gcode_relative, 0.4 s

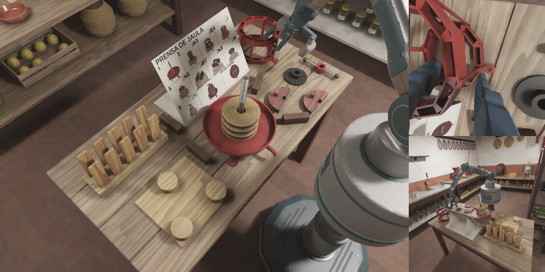R 600 -395 90, 34 -4 -94, -94 10 -34, 60. Base. Camera 171 669 1029, 35 -43 -83, -79 -62 -1

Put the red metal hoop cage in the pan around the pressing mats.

G91 G1 X2.2 Y-7.3 Z-3.9 A0.0 B0.1 C3.1 S60.3
